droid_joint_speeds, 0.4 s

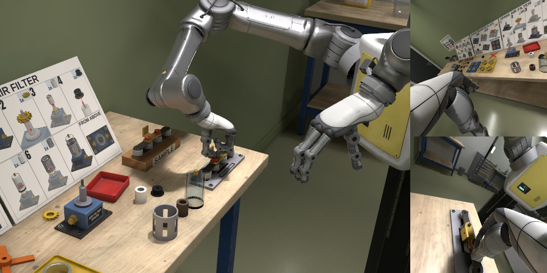R joints 97 49 -111 88 -45 86 41, 502 -155 59, 0 0 -100, -100 -2 0, 0, tips 19 44 121, 19 59 122, 7 47 78, -11 44 70. L joints 57 87 -18 123 -95 93 -131, 479 305 276, 0 0 -100, -100 0 0, 104, tips 9 10 133, 25 -112 135, 6 -113 135, -11 -113 131. Torso joints 705. Base. Camera 1016 1026 745, -34 -83 -44, -94 35 6

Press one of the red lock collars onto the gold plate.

[-0.02, -0.01, 0.00, -0.01, -0.01, -0.02, -0.01, 1.00, -0.002, -0.018, 0.009, -0.003, 0.018, 0.011, 0.000, 0.001, 0.011, 0.000, 0.000, 0.010, 0.00, 0.00, 0.00, 0.00, 0.00, 0.00, 0.00, 0.00, 0.000, 0.000, 0.000, 0.000, 0.000, 0.000, 0.000, 0.000, 0.000, 0.000, 0.000, 0.000, 0.000, 0.000, 0.000, 0.000]
